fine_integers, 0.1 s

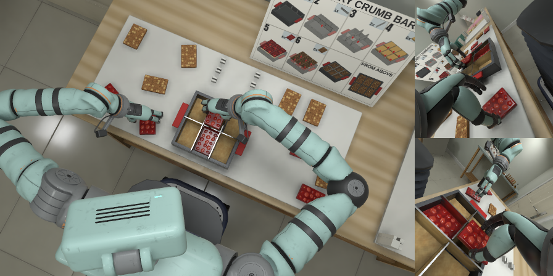R 428 4 83, 0 0 -100, 0 100 0, 45, tips 13 11 104, 18 69 105, 3 69 105. L 330 193 57, 0 0 -100, -44 90 0, 57, tips 13 -4 104, 18 -74 105, 3 -74 105. Base. Camera 181 -77 1112, 16 7 -98, 41 -91 0
42845,410,8345,-40,31394,-43,4513,1312,1087,10439,1811,6856,10530,306,6863,10516,33019,19318,5676,7004,-30600,42,5698,1283,-448,10436,1780,-7396,10527,305,-7416,10489,0,0,0

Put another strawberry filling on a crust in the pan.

42909,404,8298,-42,31396,-41,3036,1378,2455,10262,1787,5907,10434,321,6238,10422,33000,19681,5285,7076,-30580,-53,5766,1288,-355,10432,1775,-7442,10523,309,-7435,10491,4,10,4
